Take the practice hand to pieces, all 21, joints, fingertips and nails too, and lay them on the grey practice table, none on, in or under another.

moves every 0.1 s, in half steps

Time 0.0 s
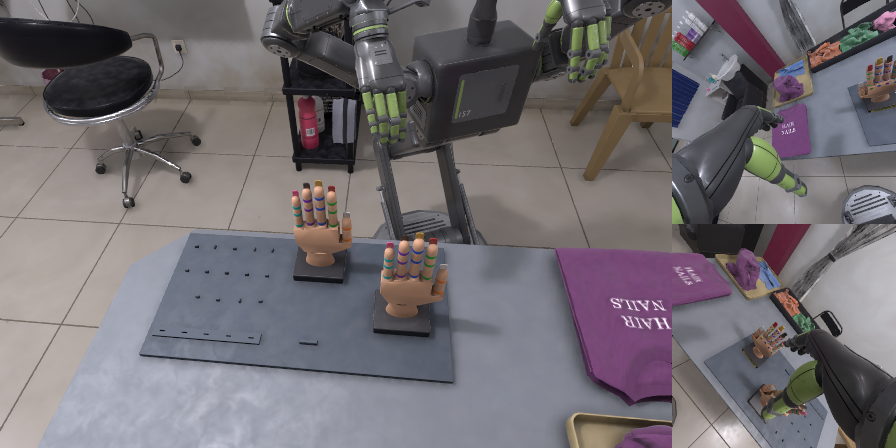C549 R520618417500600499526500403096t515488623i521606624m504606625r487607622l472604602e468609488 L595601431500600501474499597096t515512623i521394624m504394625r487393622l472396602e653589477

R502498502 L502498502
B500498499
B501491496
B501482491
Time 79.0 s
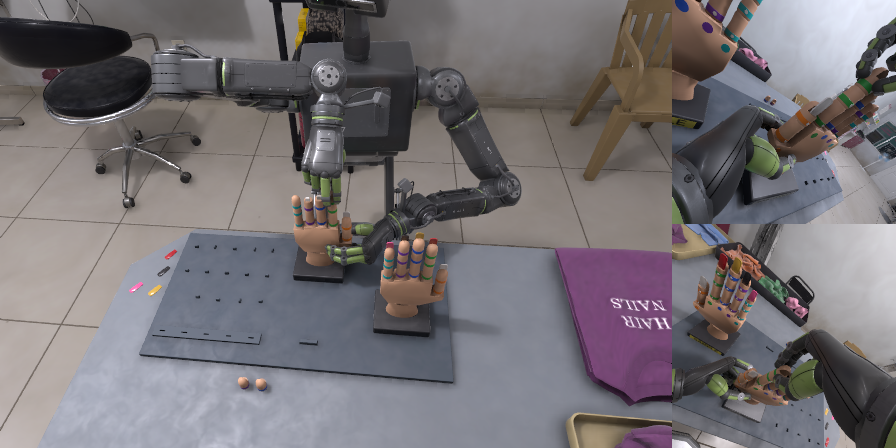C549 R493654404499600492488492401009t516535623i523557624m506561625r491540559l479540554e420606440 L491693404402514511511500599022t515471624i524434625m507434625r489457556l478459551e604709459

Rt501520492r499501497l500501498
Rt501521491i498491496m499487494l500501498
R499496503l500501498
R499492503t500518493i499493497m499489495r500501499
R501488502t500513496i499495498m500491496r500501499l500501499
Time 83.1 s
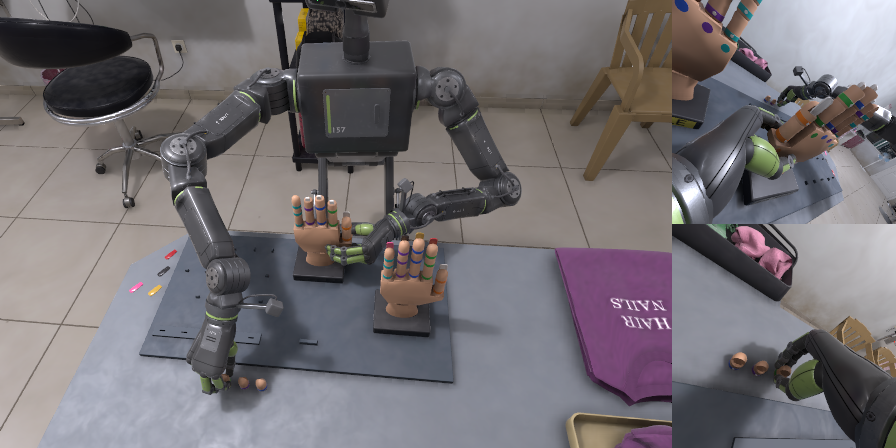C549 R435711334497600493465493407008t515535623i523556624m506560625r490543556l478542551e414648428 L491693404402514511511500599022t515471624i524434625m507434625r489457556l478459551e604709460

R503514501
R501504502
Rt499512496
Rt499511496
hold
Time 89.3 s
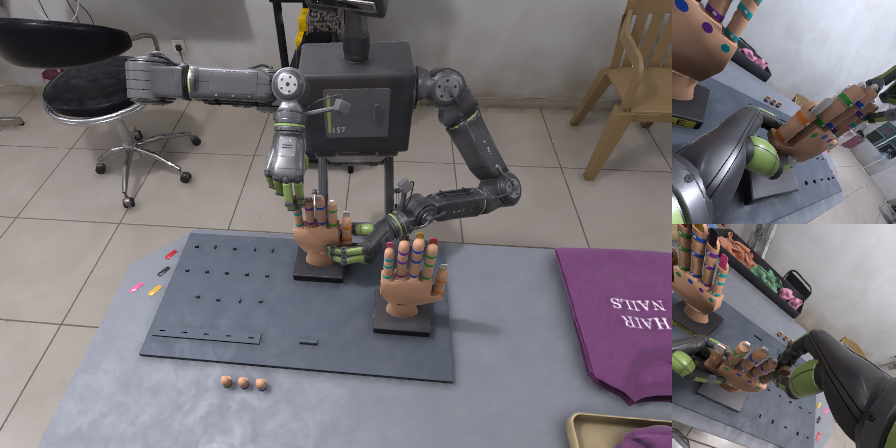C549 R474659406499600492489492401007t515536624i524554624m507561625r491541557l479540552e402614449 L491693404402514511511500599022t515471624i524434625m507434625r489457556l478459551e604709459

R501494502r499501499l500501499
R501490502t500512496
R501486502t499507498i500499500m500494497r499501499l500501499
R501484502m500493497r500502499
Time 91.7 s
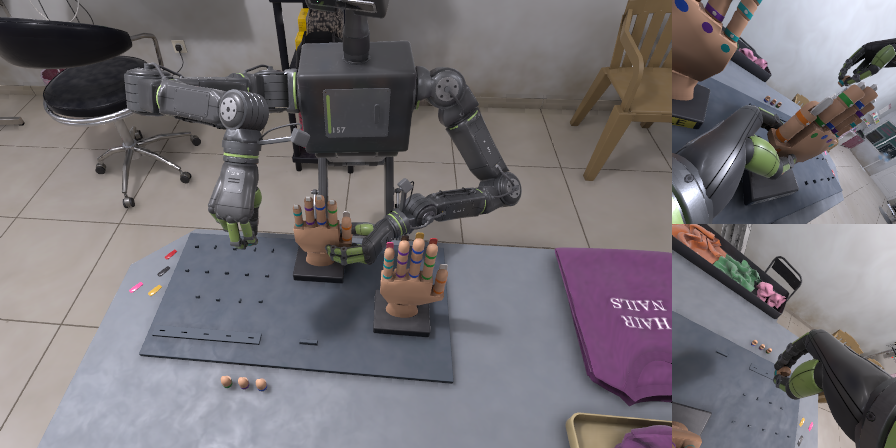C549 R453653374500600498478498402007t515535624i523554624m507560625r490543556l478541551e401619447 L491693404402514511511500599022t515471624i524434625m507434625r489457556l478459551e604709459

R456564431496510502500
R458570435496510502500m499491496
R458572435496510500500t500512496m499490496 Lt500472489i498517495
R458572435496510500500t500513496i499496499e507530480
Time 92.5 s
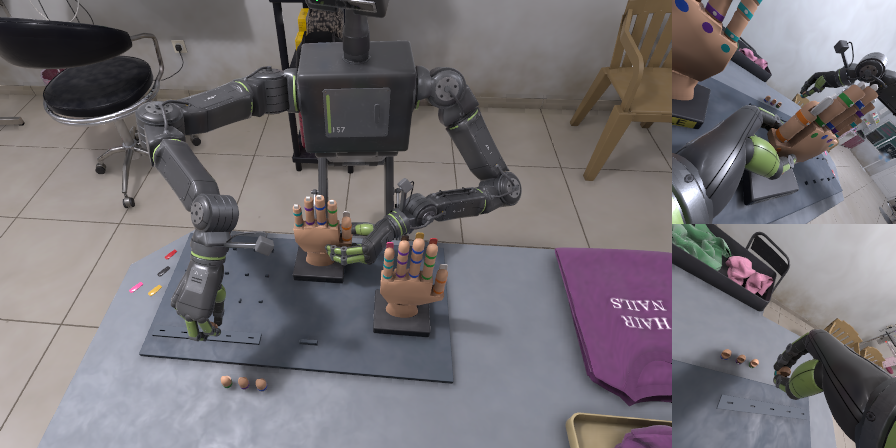C549 R434684345497600495465494407007t515535624i523553625m506560625r490543556l478541551e404634437 L491693404402514511511500599022t515471624i524434626m507434625r489457556l478459551e604709460

R466580445496508500500
R473588457496506500500t500511496i499499499m500492496
R484588472
R495578489498502501500i500497499m500491496
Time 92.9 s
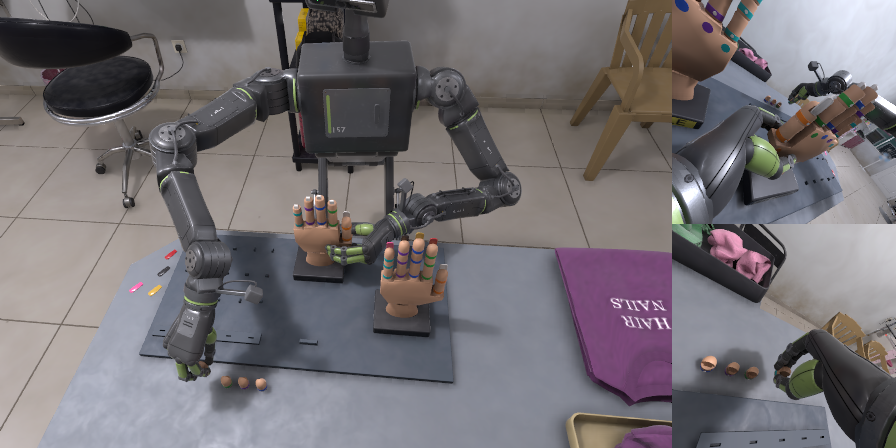C549 R427702335497600493460493409007t515535624i523554624m506561625r490543556l478541551e409644431 L491693404402514511511500599022t515471624i524434626m507434625r489457556l478459551e604709460

R502560499t500514495i499496498m499489495
R503540503t500514496
R501522502t500511497i499498500m500490496
Ri500498500
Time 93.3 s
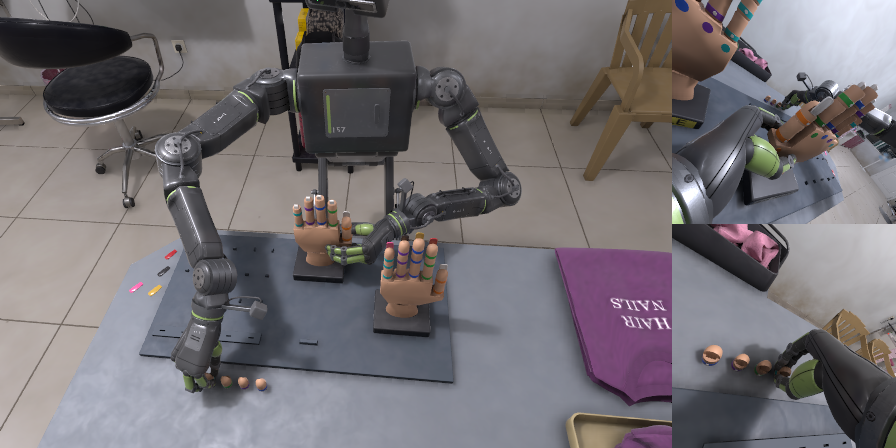C549 R427713335497600493460492409007t515535624i523554624m506560625r490543556l478541551e410649430 L491693404402514511511500599022t515471624i524434626m507434625r489457556l478459551e604709460

hold
Rt500510497m499491496
Rt500509497i500499499m499492496
R501498502t500504499m500496499
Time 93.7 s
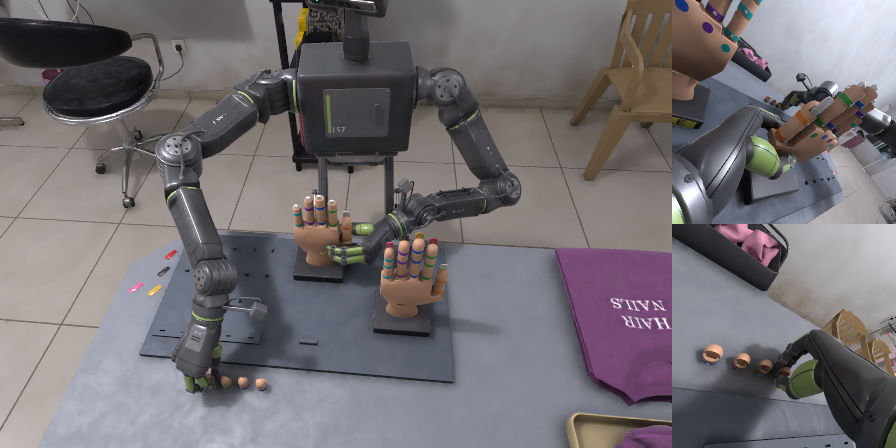C549 R427713335497600493460492409007t515535624i523553624m506560625r490543556l478541551e410649430 L491693404402514511511500599022t515471624i524434626m507434625r489457556l478459551e604709460

R501500502t500501500i500500501m501500500
Rt500498500i500502500m501502500
Rt500496500i500504500m500504500
Rt500489500i501514500m500510500r500499502l500499501
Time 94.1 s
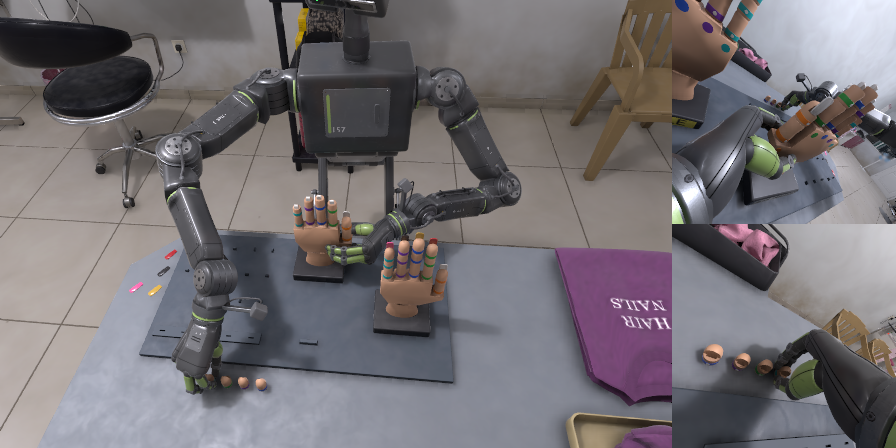C549 R427713335497600493460492409012t515533624i524555624m507563626r490543556l478541551e410649430 L491693404402514511511500599022t515471624i524434626m507434625r489457556l478459551e604709460

Rt500485500i500519500m500515499r500500504l500499504
R501490502t500489500i500515500m500509499r500499504l500499503
R501476502m500503500r500498506l501499505
R502454504l501499504
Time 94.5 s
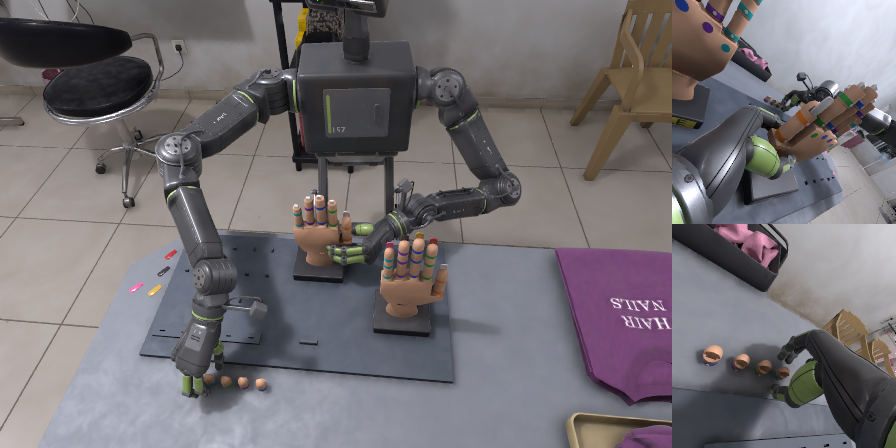C549 R427711335497600493460492409040t514519624i524574625m507575625r490541561l478540555e410648430 L491693404402514511511500599022t515471624i524434626m507434625r489457556l478459551e604709460

R502432506r500499505l501499504
R514418518500498500500i500500501r500500502
R531414537500494500500r500500502
R545416555500492500500
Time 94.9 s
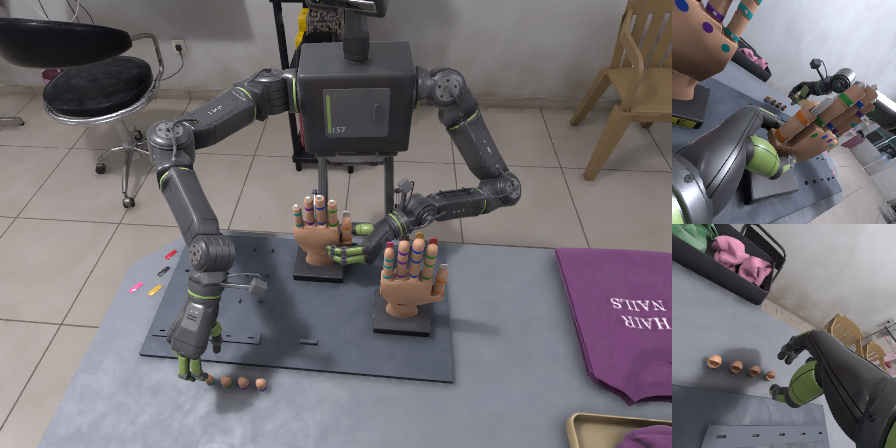C549 R430695339497600492462492408041t514519624i524574626m507575625r490540565l479539559e407641433 L492693404402514511511500599022t515471624i524434626m507434625r489457556l478459551e604709460

R550424564500490500500e478454526
R554428567502490499500
R556430568502490499500
R557430570502490499500
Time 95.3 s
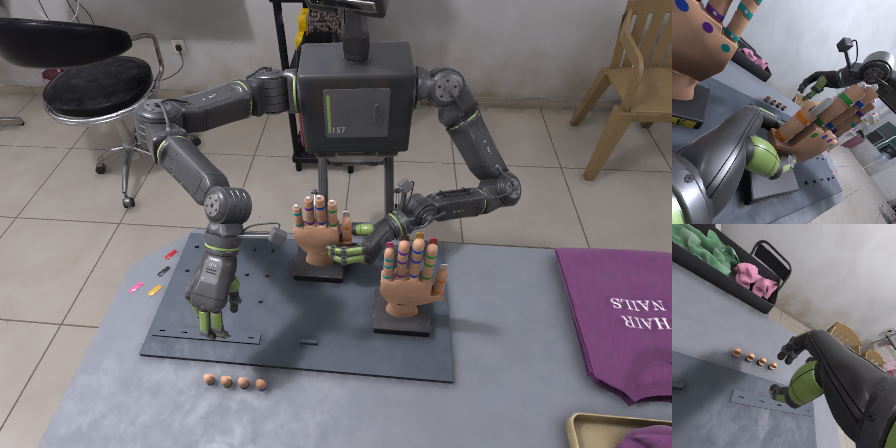C549 R442680352498600492468492406041t514519624i524574626m507575625r490540566l479539559e403632439 L491693404402514511511500599022t515471624i524434626m507434625r489457556l478459551e604709460

R557430570503488501500
R556428568500488500500
R556430568500490500500
R557430570502490499500
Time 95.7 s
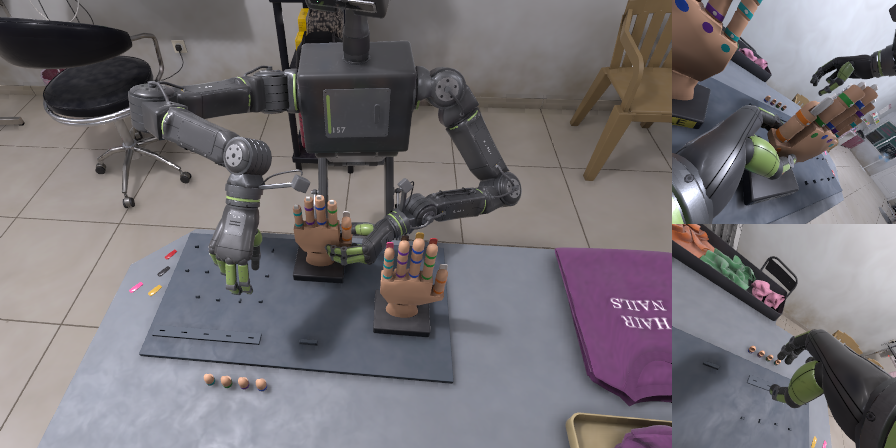C549 R454665366498600491476491403041t514519624i524574626m507575625r490540566l479539559e402624443 L491693404402514511511500599022t515471624i524434626m507434625r489457556l478459551e604709460

R559430569503488501500
R559432569503488501500
R560438571502490499500e519456509
R562450576502492499500
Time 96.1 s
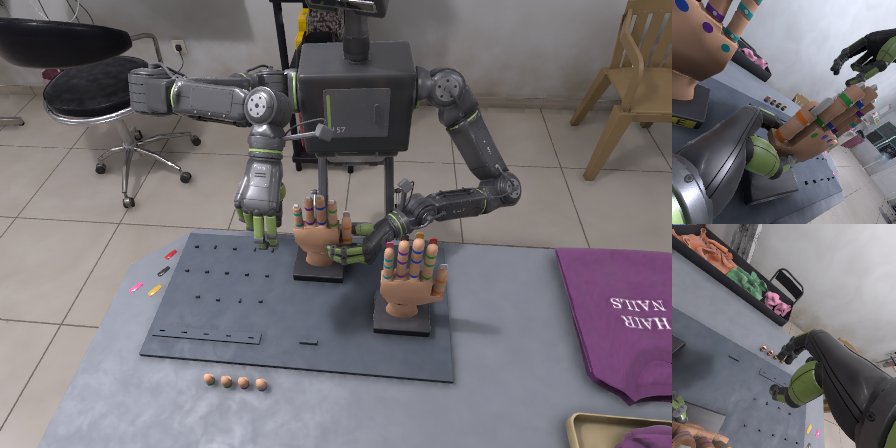C549 R466651381499600492484492402041t514519624i524574626m507575625r490540566l479539559e404616445 L491693404402514511511500599022t515471624i524434626m507434625r489457556l478459551e604709460

R566462581500492500500
R568480580500494500500
R565496579
R555508566
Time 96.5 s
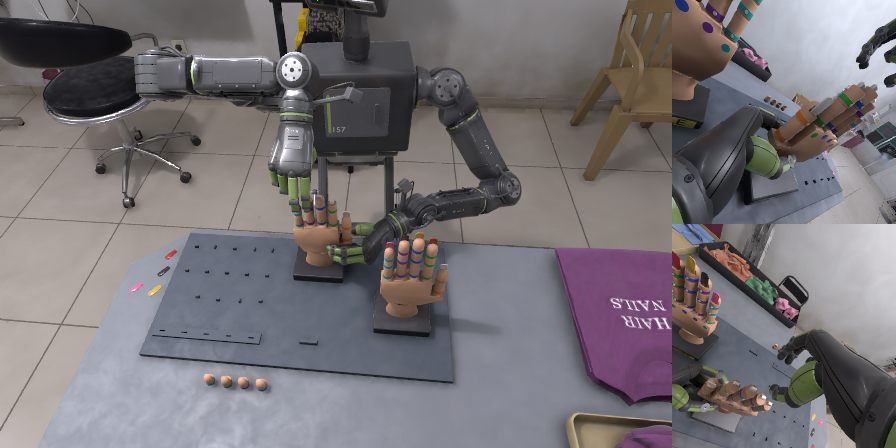C549 R481646398499600492488492401041t514519624i524574626m507575625r490540566l479539559e411608445 L492693404402514511511500599022t515471624i524434626m507434625r489457556l478459551e604709460

R540510549
R523508529
R511502515
R502498506500498500500
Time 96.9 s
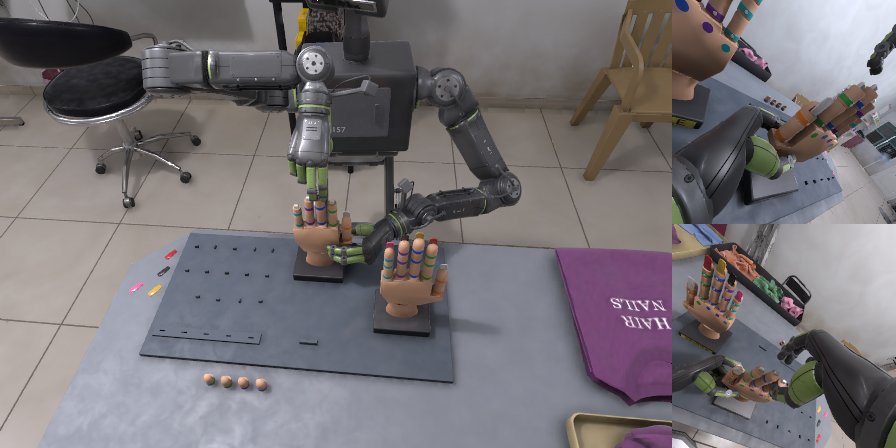C549 R487648405499600492488492401041t514519624i524574626m507575625r490540566l479539559e415606444 L492693404402514511511500599022t515471624i524434626m507434625r489457556l478459551e604709460

hold
hold
R498524501t501512500i500487500m500488500e497504499
R497546499
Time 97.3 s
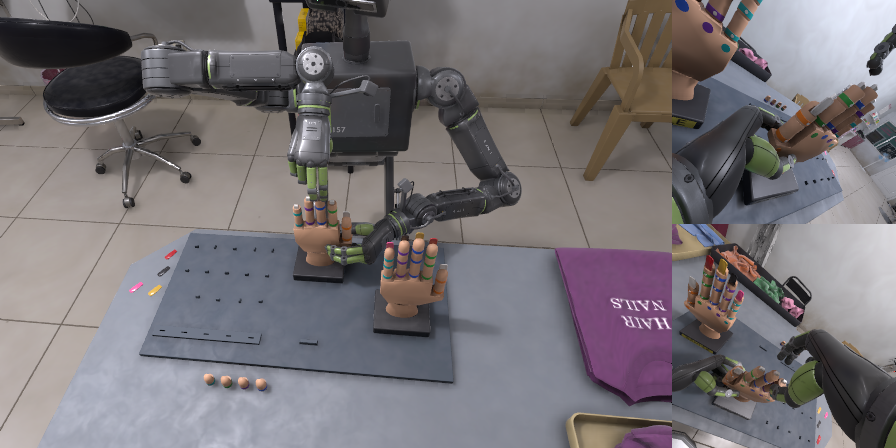C549 R487650405499600492489492401036t515521624i524571626m507572626r490540566l479539559e414606444 L492693404402514511511500599022t515471624i524434626m507434625r489457556l478459551e604709460

R497546499t500511500i500487499m499487499
R498532501t500506500
R499516503t500503500m500501500
Rt500504498i499498499m500498499
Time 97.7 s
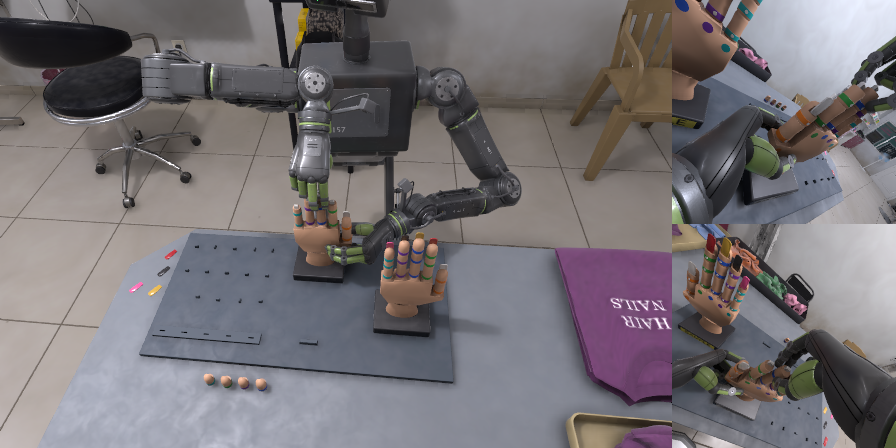C549 R486658404499600492489492401014t515531625i524559625m506562625r490540566l479539559e414609442 L492693404402514511511500599022t515471624i524434626m507434625r489457556l478459551e604709460

Rt501516494i498492497m500491496r500500497l500501498
Rt502520492i498490496m499488495l501500497
Rr500500497l501500497
Ri498491497m499489495r500500497l501501498
Rr500500497l501500498
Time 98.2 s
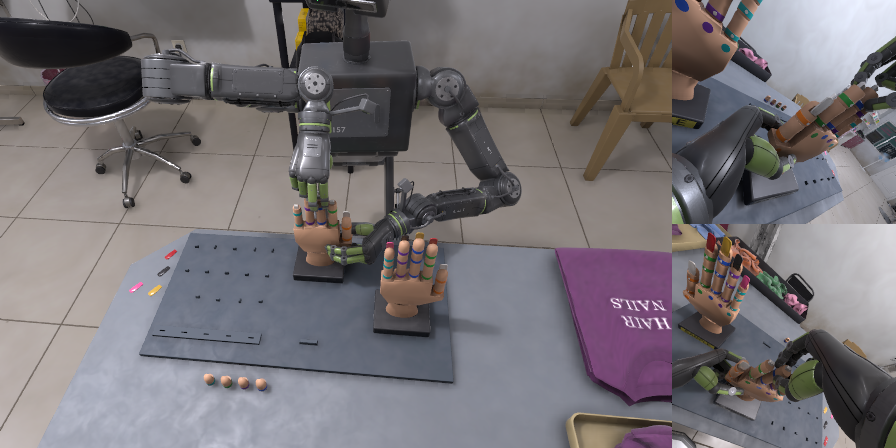C549 R486658404499600492489492401011t516534623i524557624m505561625r490540562l479539556e414609442 L492693404402514511511500599022t515471624i524434626m507434625r489457556l478459551e604709460

Rr500500497l500500498
Rr500500497l500500498
hold
Rt501518494r500501497l500501498
hold
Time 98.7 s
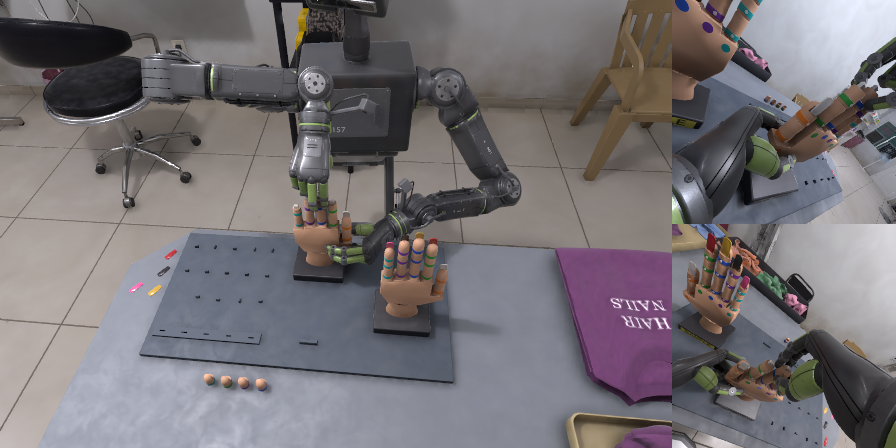C549 R486658404499600492489492401011t515533623i523557625m505561625r490540558l479540552e414609442 L492693404402514511511500599022t515471624i524434626m507434625r489457556l478459551e604709460

hold
Rr500501499l500501499
R499494503
R499490503
R501488502t501517494i499492497m500490496r499502499
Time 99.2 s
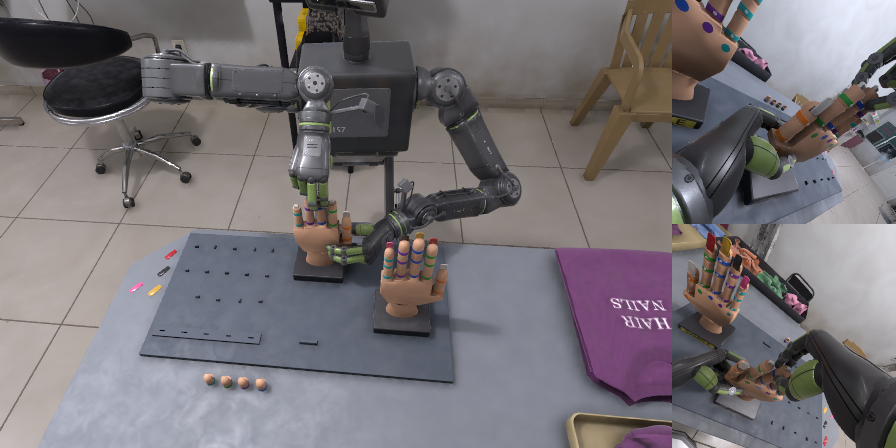C549 R486657404499600492489492401011t515533624i523557625m505561625r490542557l478541551e414609442 L492693404402514511511500599022t515471624i524434626m507434625r489457556l478459551e604709460

R501484502t501519493i499491497m500489495
R502482504t501522491i498490496m500487494
R499480503t501524491i498489496
R499478503m500485494
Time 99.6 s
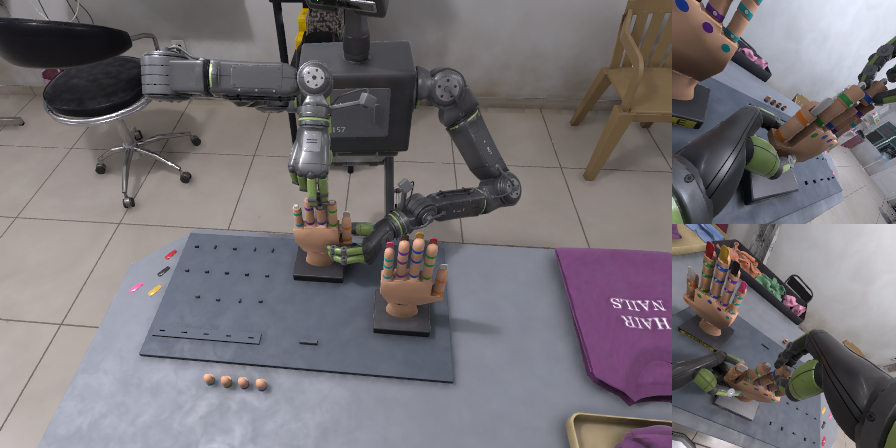C549 R486654404499600491489491401010t514533624i524556625m506561625r490543556l478542551e414608443 L492693404402514511511500599022t515471624i524434626m507434625r489457556l478459551e604709460

R499482503t501516495i498492498m500489496
R501476502t501515495i498494498
R501470502t501514496i498495498m500490496
R501478502t501512496i499496498m500492496
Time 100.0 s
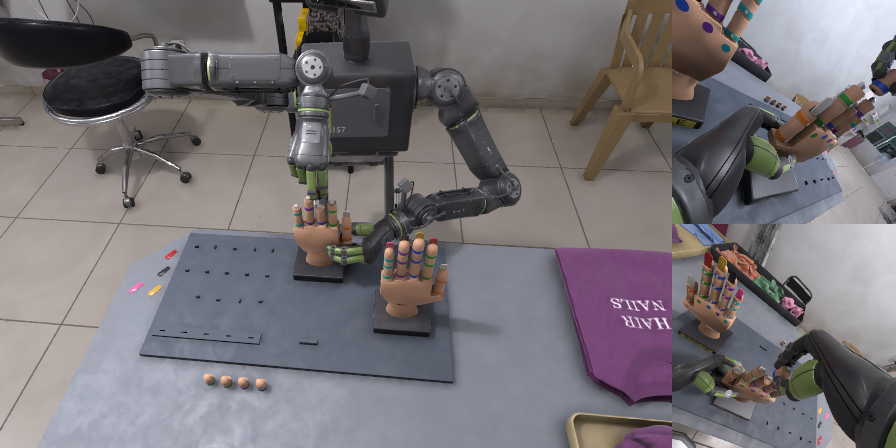C549 R486649404499600492489492401011t514532624i523556625m506560626r490543556l478542551e414607444 L492693404402514511511500599022t515471624i524434626m507434625r489457556l478459551e604709460

Rt500511497
R499498503m500493497
Rt501512497m500492497
Rt501514496
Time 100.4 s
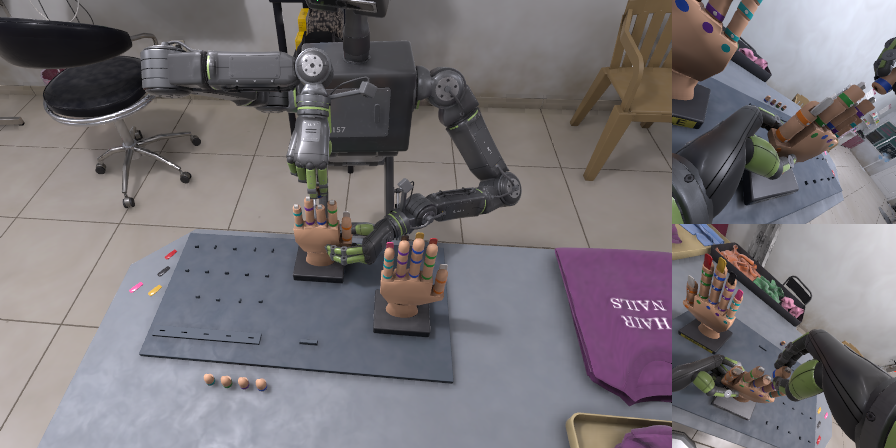C549 R486649404499600492489492401011t514532624i523556625m506560625r490543556l478542551e414606444 L492693404402514511511500599022t515471624i524434626m507434625r489457556l478459551e604709460

hold
Rt501513496
R499500503
hold
hold
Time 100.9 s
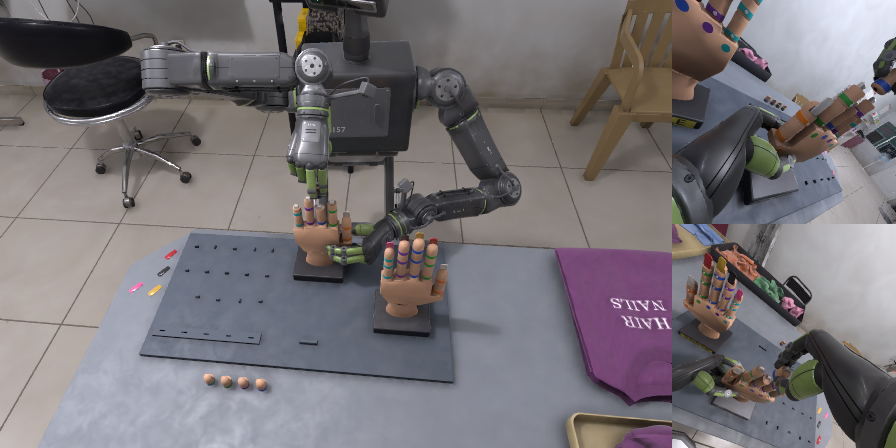C549 R486649404499600492489492401011t514532624i523556625m506561626r490543556l478542551e414606444 L492693404402514511511500599022t515471624i524434626m507434625r489457556l478459551e604709460

hold
R487496490502502499500
R471494473
R453492455504504498500
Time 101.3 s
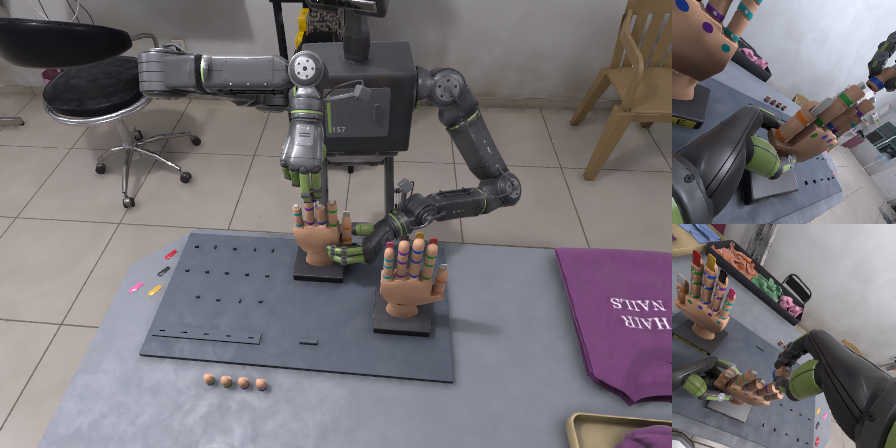C549 R482649400499600493488493401011t514532624i523556625m506561626r490543556l478542551e412608445 L492693404402514511511500599022t515471624i524434626m507434625r489457556l478459551e604709459

R439492441504508500500
R430494431504508500500
R426498427502508499500i499496499m499491496e473522509
R426508427502510499500t501512496i499497499
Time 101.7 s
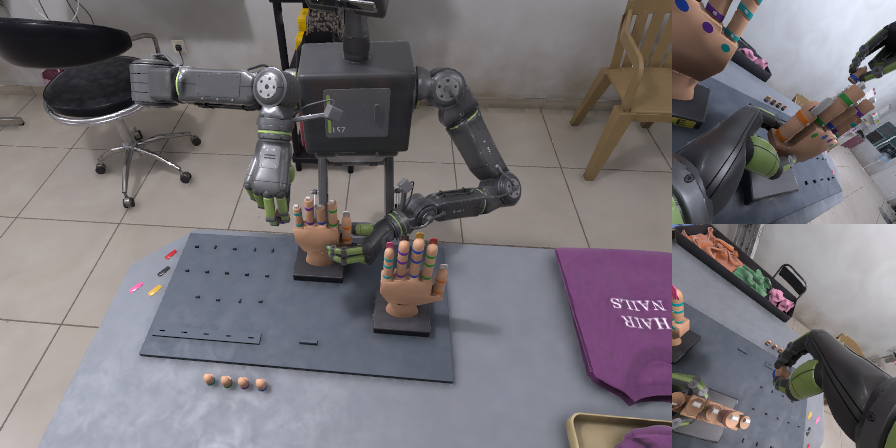C549 R467648385499600497481496402011t514532624i523556625m506560626r490543556l478542551e406613446 L492693404402514511511500599022t515471624i524434626m507434625r489457556l478459551e604709460

R427518428500510500500t502514496i499496499
R431534433500510500500t502515495i499494498m500490495
R435544436498510501500t502518494i499493498m500489495
R440552438498510501500t501518494
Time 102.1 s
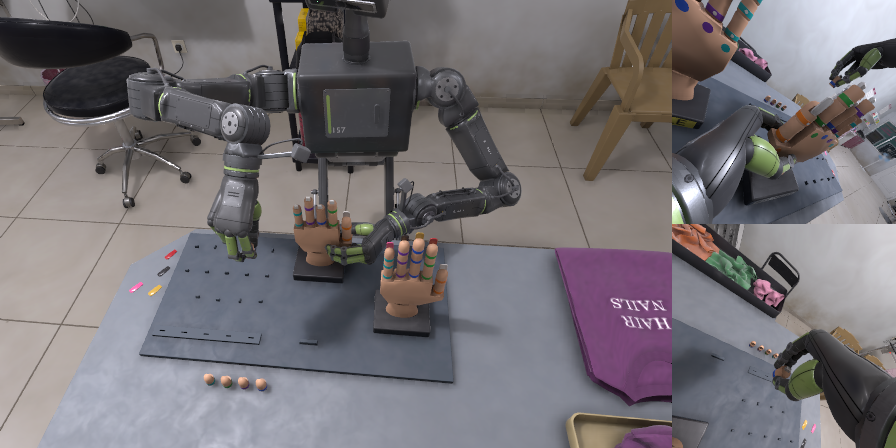C549 R452657370499600497474497403011t515532624i524556625m506560625r490543556l478542551e402620445 L491693404402514511511500599022t515471624i524434626m507434625r489457556l478459551e604710460

R441560440496510502500
R442562444496510502500t501517494
R444564443496512500500
R444564443496512500500t501516495i499495498
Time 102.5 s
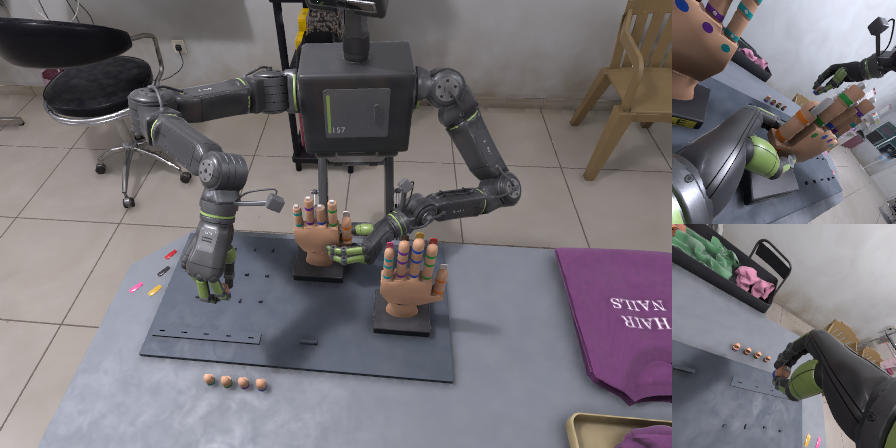C549 R439671357499600496466496406010t515533624i524556625m506560625r490543556l478542551e401627443 L491693404402514511511500599022t515471624i524434626m507434625r489457556l478459551e604710460

R444564443496510502500
R444562443496510502500t501515495m500490496
R444564443496510500500
R447566444496510500500e518530475
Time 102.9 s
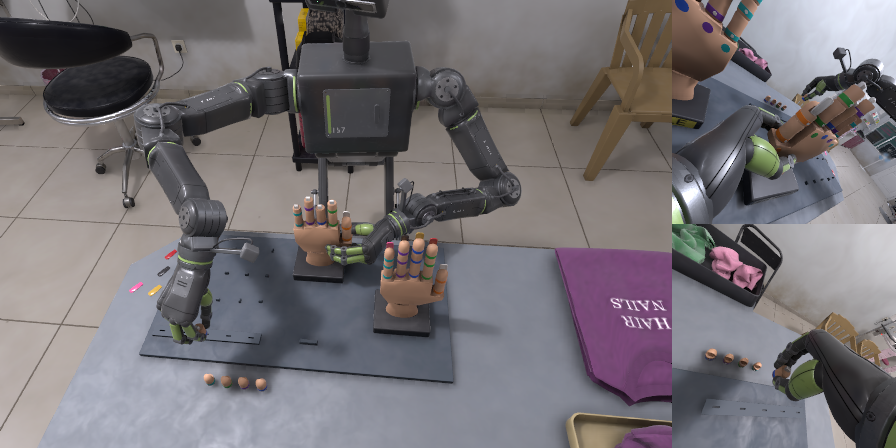C549 R426685345498600494459494409011t515532624i524556625m507560625r490543556l478542551e402635439 L491693404402514511511500599022t515471624i524434626m507434625r489457556l478459551e604710460

R450568447496510502500
R460576456496508502500
R472586468498506501500t500514495
R487580484t500514496 Lt501472489i498517494m498516494
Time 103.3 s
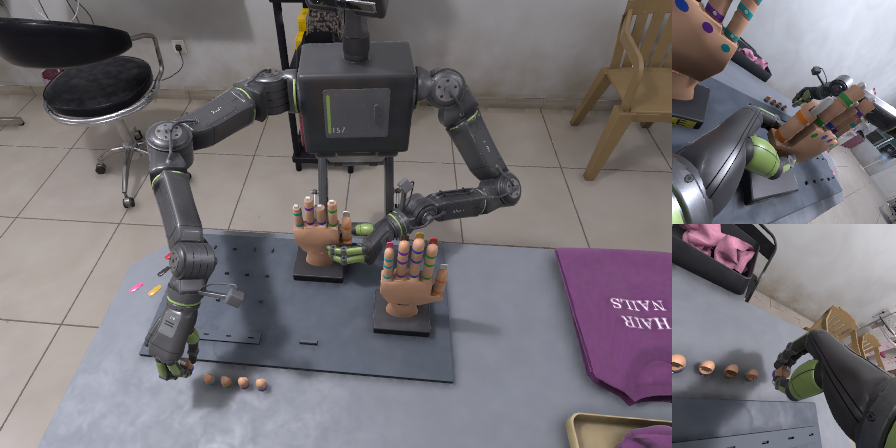C549 R418703336496600494455493411011t515532624i524556625m507560625r489543556l478542551e407643433 L491693404402514511511500599022t515471624i524434626m507434625r489457556l478459551e604710460

R498568494i499496499
R503548501497500499500t500513496i499497499m499491496
R502528504t500510497i499498499m499492497
R502510504m499493497
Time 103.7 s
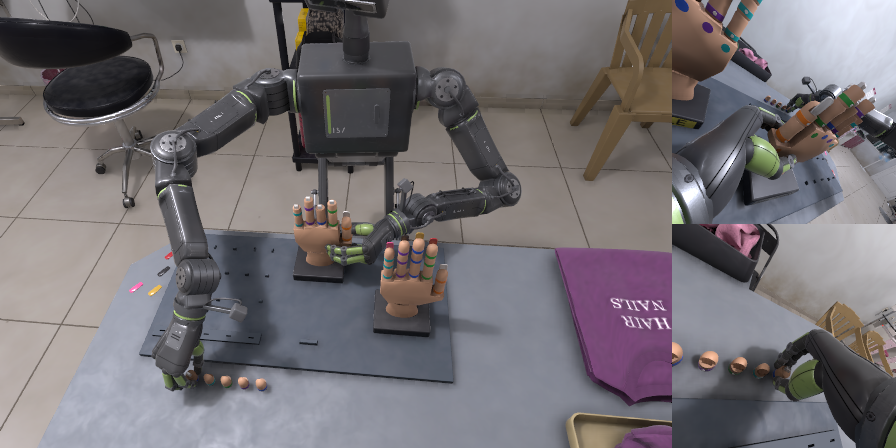C549 R417712336497600493454492411011t515532624i524556625m506560626r489543556l478542551e407649432 L491693404402514511511500599022t516471624i525434625m506434625r489457556l478459551e604710460

R503502501t500509497
R503498501t500510497
Rt500511497i499496499m500492496
Rt500509497i499497499m500494497
R501498502t500503499i500499499m500498499
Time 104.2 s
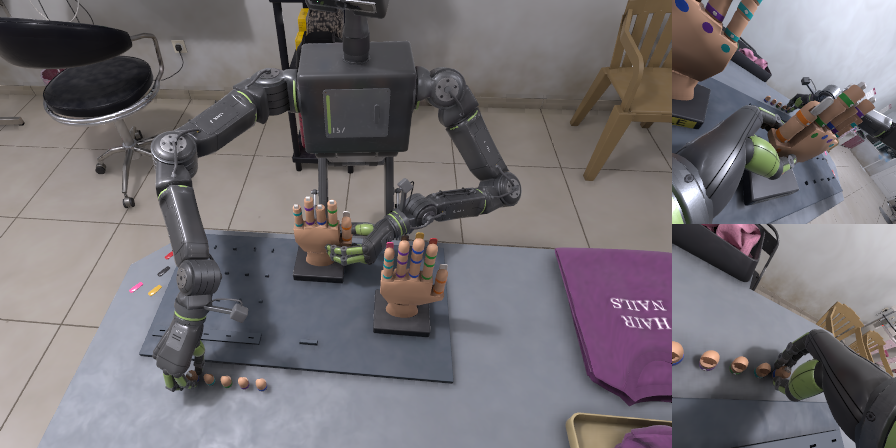C549 R418713336497600493454492411012t515532624i523556625m506560625r490543556l478542551e408649432 L491693404402514511511500599022t516471624i525434625m506434625r489457556l478459551e604710460

R501500502t500499500i500501500m500501500
Rt500497500i500504500m500503500
Rt500495500i500506500m500505500
Rt500486500i500517500m500514500r500498504l500499502
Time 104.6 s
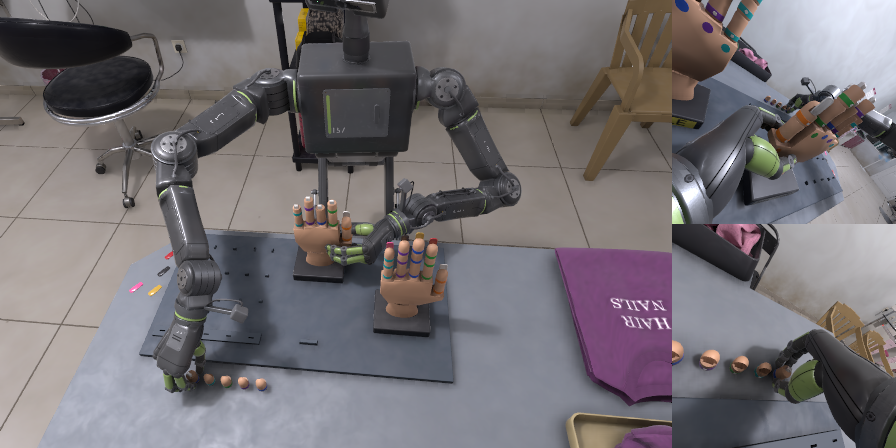C549 R418713336497600493454492411021t515527624i524561625m506565625r490543556l478541551e408649432 L491693404402514511511500599022t516471624i525434625m506434625r489457556l478459551e604710460

R501494502t500491500i500514500m500511500r500499503l501498505
R501482502m501507500r500498507l500499504
R501464502i500502500r500500504
R502442504r500500504l500500502
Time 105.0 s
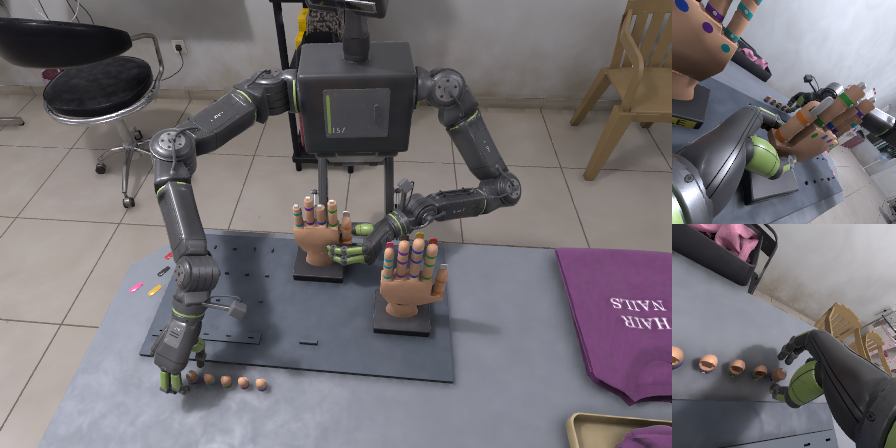C549 R418708336497600493454492411039t515520624i524574625m506574625r490541563l478540556e407648433 L491693404402514511511500599022t516471624i525434625m506434625r489457556l478459551e604710460

R506426508r500500502
R521416526500496500500r500500502l501500502
R538414545501492502500r500500502
R549420560501488502500l500500502
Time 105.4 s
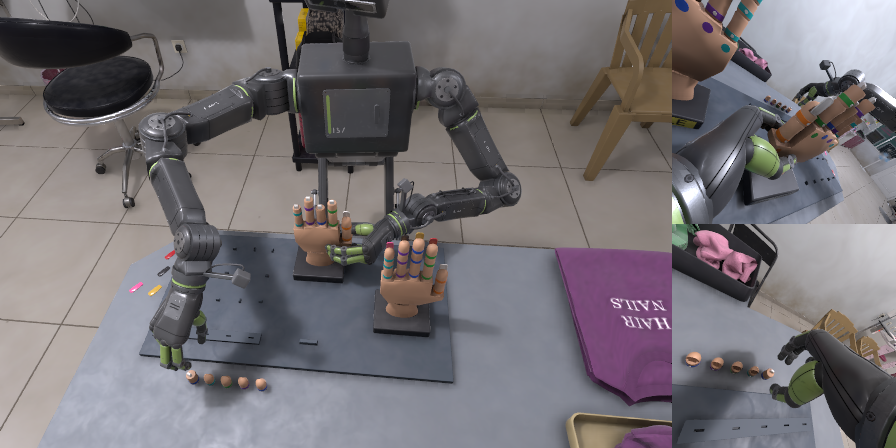C549 R423691342496600493458492410039t515520624i524573625m506574625r490541565l478540558e404640436 L492693404402514511511500599022t516471624i525434625m506434625r489457556l478459551e604710460

R556428568500488500500r500499501
R560432571500486500500
R559432569502486499500l501499501
R559432569502488499500e490462524
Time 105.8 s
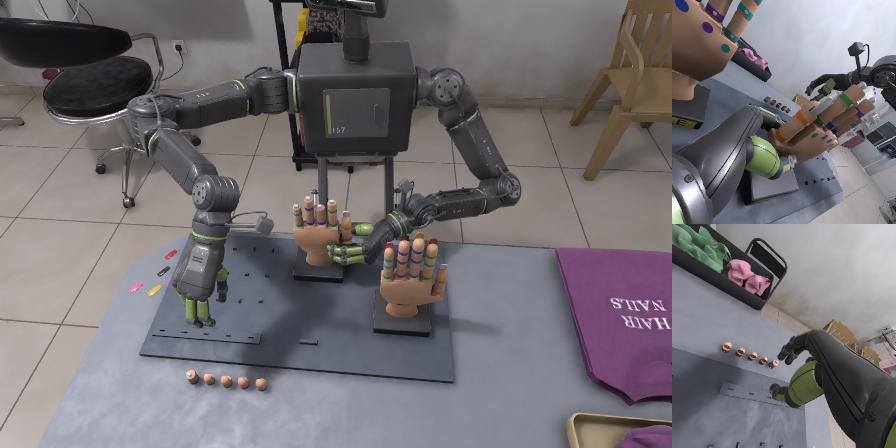C549 R436677356498600492467491406039t515520624i524573625m506574625r490540566l478539560e398632443 L491693404402514511511500599022t516471624i525434625m506434625r489457556l478459551e604710460

R561432570502488499500
R561432570503486501500
R559434569503486501500
R561434568502486499500
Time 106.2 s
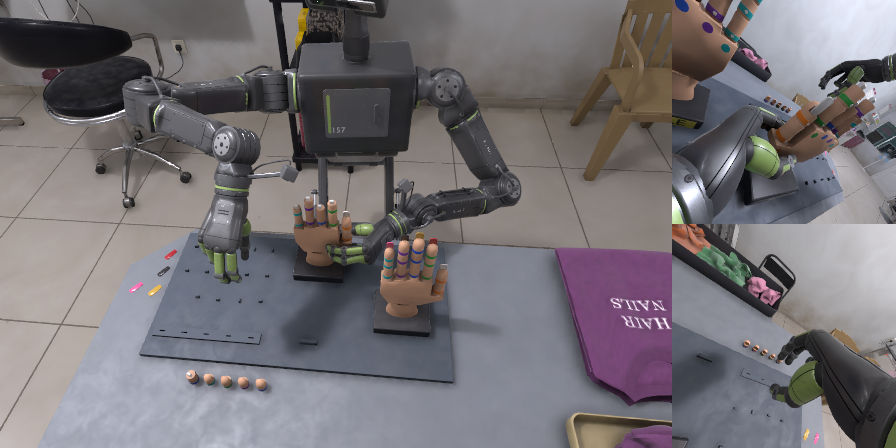C549 R449663371498600492476492403039t515520624i524573625m506574625r490540566l479539560e397625447 L492693404402514511511500599022t516471624i525434625m506434625r489457556l478459551e604709460

R561434570502488499500
R562438572500488500500
R566446575500488500500
R569460578502490499500e521460504
